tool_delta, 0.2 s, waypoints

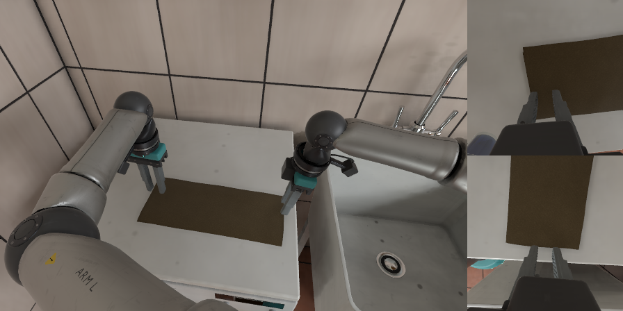R 129 494 355, -15 99 3, 18 -1 98, 22. L -189 499 409, -1 100 0, 98 1 -21, 22. Camera 553, 1 69 73, 100 -1 0

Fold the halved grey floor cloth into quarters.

R497503486500502483509 L491525481499500500512
